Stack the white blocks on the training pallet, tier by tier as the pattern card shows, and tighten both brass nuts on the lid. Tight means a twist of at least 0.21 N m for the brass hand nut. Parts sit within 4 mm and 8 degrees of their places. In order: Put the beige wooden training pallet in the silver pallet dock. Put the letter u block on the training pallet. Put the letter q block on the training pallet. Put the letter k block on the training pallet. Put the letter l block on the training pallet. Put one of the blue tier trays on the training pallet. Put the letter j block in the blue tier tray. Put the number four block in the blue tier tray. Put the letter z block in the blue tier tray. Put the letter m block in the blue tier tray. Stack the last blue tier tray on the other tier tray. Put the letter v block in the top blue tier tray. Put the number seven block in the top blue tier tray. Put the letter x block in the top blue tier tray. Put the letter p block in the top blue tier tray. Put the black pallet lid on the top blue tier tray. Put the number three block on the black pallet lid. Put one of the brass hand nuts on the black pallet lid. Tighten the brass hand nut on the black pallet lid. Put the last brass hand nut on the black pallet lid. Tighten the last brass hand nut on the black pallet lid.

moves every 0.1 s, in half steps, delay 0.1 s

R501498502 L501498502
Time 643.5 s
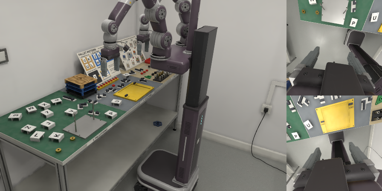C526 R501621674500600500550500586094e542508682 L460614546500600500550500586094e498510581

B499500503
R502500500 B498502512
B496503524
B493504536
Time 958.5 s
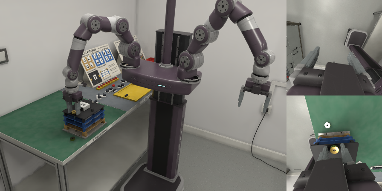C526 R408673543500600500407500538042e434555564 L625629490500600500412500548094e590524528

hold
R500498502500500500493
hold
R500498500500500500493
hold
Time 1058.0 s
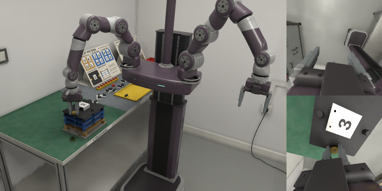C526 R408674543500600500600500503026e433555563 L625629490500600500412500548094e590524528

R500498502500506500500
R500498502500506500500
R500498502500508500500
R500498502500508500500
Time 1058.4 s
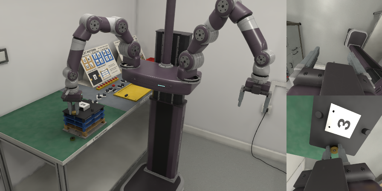C526 R408674543500600500600500500025e433555563 L625629490500600500412500548094e590524528

R500498502500508500500
R500498502500508500500
R500498502500508500500
hold
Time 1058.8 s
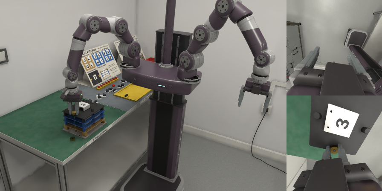C526 R408674543500600500600500495025e433555563 L625629490500600500412500548094e590524528

R500498502500504500500
R500498502500506500500
hold
hold
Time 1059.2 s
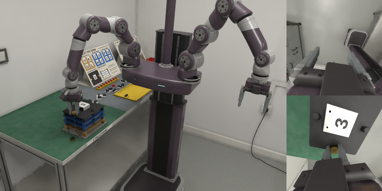C526 R408674543500600500600500493025e433555563 L625629490500600500412500548094e590524528

R500498502500504500500
hold
R500498502500504500500
R500498502500506500500
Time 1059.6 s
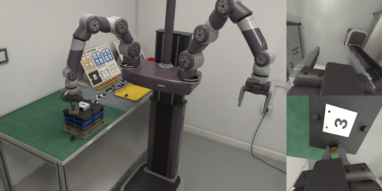C526 R408674543500600501600500491025e433555563 L625629490500600500412500548094e590524528

hold
hold
R500498502498504501500
R500498502498506501500
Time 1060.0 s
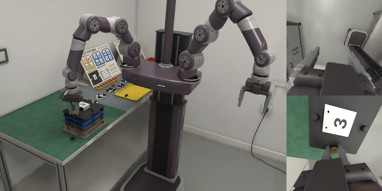C526 R408674543500600501599500490025e433555563 L625629490500600500412500548094e590524528

R500498502500506500500
hold
R500498502500504500500
R500498502500506500500
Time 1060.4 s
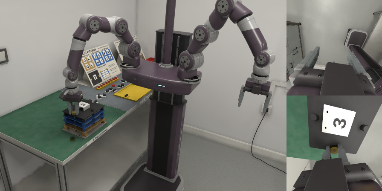C526 R408674543500600500599500488025e433555563 L625629490500600500412500548094e590524528

R500498502500508500500
R500498502500508500500
hold
R500498502500500500500
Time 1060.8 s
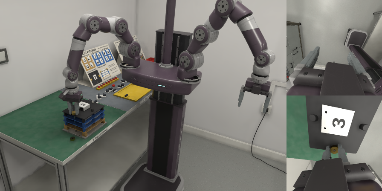C526 R408674543500600500599500485025e433555563 L625629490500600500412500548094e590524528

hold
hold
hold
hold
hold
hold
R500500502500502500500
hold
R500500502500504500500
hold
hold
R500500502500500500500
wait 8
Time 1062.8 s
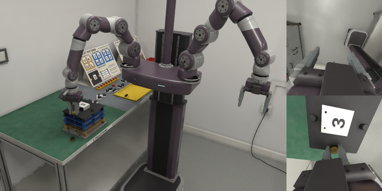C526 R408674543500600501599500485025e433555563 L625629490500600500412500548094e590524528

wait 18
R500500502500502500500
hold
R500500502500504500500
hold
hold
hold
hold
hold
hold
hold
hold
hold
hold
hold
hold
hold
hold
hold
hold
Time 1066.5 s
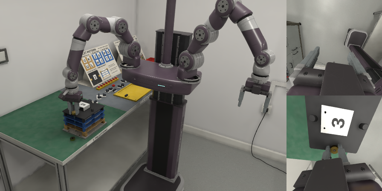C526 R408674543500600501599500484025e433555563 L625629490500600500412500548094e590524528

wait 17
R500500502500500500517
hold
hold
R500498502
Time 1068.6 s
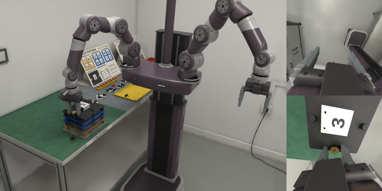C526 R408674543500600501599500484042e433555563 L625629490500600500412500548094e590524528

R500496502
R500492500
R500490500
R500488500
R500488498
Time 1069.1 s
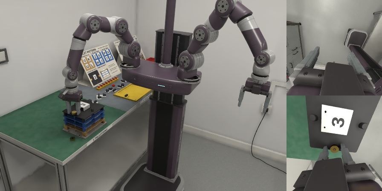C526 R408673542500600501599500484042e434554563 L625629490500600500412500548094e590524528

R500488498
R500490500
R500490500
R500490500
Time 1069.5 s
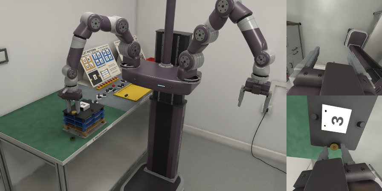C526 R408671542500600501599500484042e434553563 L625629490500600500412500548094e590524528

R500494500
hold
hold
R499498498
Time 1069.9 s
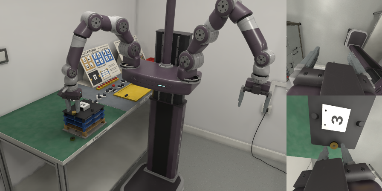C526 R408670541500600501599500484042e435552563 L625629490500600500412500548094e590524528

R500498494500502500500
R498498485498504500500
R498498477498506500500
R496498468500512500500
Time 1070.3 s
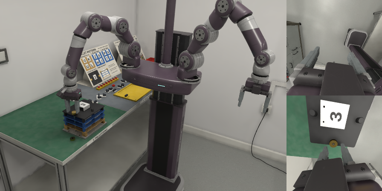C526 R408669539501600500598500482042e435552562 L625629490500600500412500548094e590524528

R495500462500518500500
R494504451498522501500
R492510449498526501500
R493524453498528500500
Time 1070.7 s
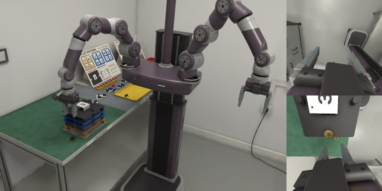C526 R407671528500600500594500466042e435557556 L625629490500600500412500548094e590524528

R495538464498526500500
R498550477500518502500
R501556490500510502500
R500558500
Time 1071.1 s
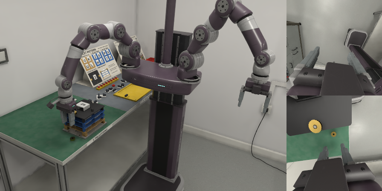C526 R406679522500600501588500453042e434564552 L625629490500600500412500548094e590524528

R501558504
R500558506
R502556507
R500546506
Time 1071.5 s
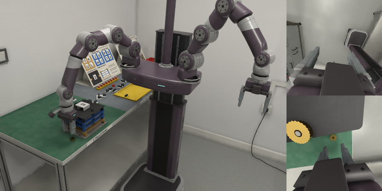C526 R406692522500600500588500452042e431574549 L625629490500600500412500548094e590524528

R501534504
R501522504
R501514502
R501508502
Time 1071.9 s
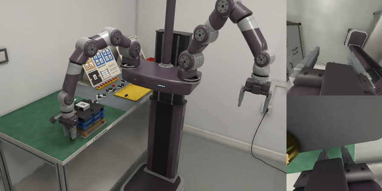C526 R406699523500600500588500452042e430582548 L625629490500600500412500548094e590524528

R501506502
R500502502
hold
hold
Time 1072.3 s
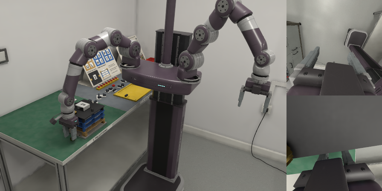C526 R406700523500600500588500452042e430582548 L625629490500600500412500548094e590524528

hold
R501500504
hold
R501502504
R502506507
R504508509
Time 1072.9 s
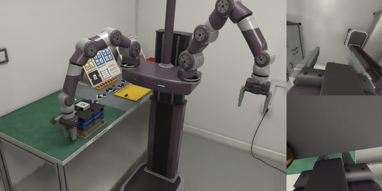C526 R406701523500600500588500452042e430583548 L625629490500600500412500548094e590524528

R502508509
R500510506
R500510506
R501510504
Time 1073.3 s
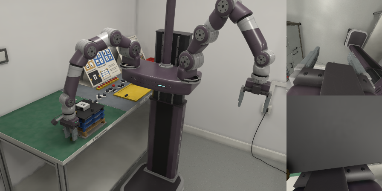C526 R407703524500600500588500452042e430584548 L625629490500600500412500548094e590524528

R501510504
R501510502
hold
R500502500
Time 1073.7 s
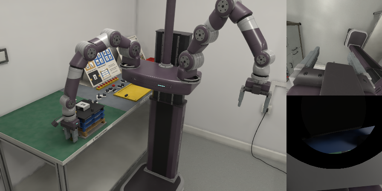C526 R407705525500600500588500452042e430586548 L625629490500600500412500548094e590524528

hold
hold
R500500502498500500460
R500500502500500500460
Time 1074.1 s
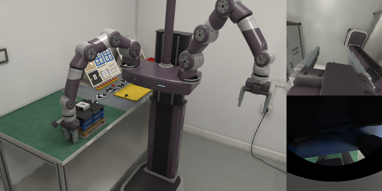C526 R407706524500600500588500452038e430587548 L625629490500600500412500548094e590524528

R501498502500500500490
R501498502500500500490
R500498502500500500490
hold
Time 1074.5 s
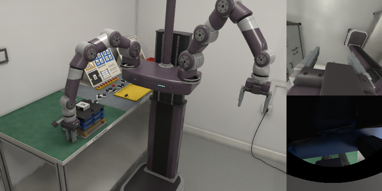C526 R407706525500600500588500452025e430587548 L625629490500600500412500548094e590524528

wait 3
R500496502
R500494502
R498490500
R498484500
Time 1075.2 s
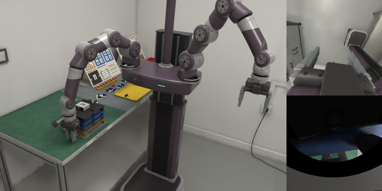C526 R407705524500600500588500452025e430586548 L625629490500600500412500548094e590524528

R499478498
R499470498
R499460498
R499450498
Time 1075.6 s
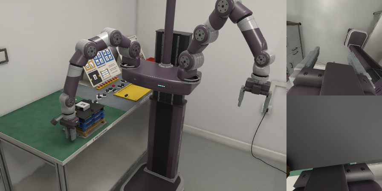C526 R407701524500600500588500452025e430583548 L625629490500600500412500548094e590524528

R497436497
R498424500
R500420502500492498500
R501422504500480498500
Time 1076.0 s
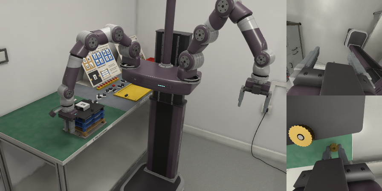C526 R406688523499600499588500452025e432571550 L625629490500600500412500548094e590524528

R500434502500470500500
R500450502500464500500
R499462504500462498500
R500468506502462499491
